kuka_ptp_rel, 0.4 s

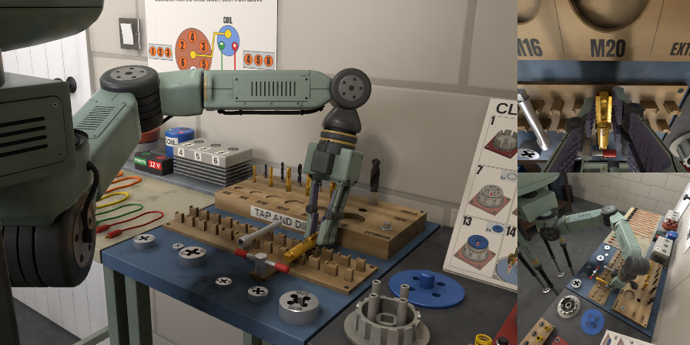R joints -38 104 89 91 61 101 -55, 689 -78 44, -32 0 -95, 1 -100 0, 19. Torso joints 618. Base. Camera -40 -521 416, 75 59 -30, 62 -78 1

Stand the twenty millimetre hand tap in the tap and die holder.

PTP_REL {A1 -6.25, A2 6.10, A3 -7.60, A4 9.12, A5 5.00, A6 -6.50, A7 -2.59}
GRIP(0.0)
